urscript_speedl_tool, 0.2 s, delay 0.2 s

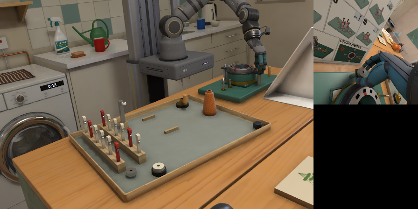R 376 308 1091, 0 100 3, 2 3 -100, 34, tips 13 16 104, 18 62 105, 4 63 105. Base. Camera 1264, -3 36 93, 100 9 0

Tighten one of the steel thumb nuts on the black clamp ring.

speedl(in_tool([0.004, 0.000, -0.009, -0.02, -0.03, -1.16]), a=5)
rq_move(148)
set_thumb([0.000, 0.000, 0.000])
set_index([0.000, 0.000, 0.000])
set_middle([0.000, 0.000, 0.000])
set_base([0.000, 0.000, 0.00])
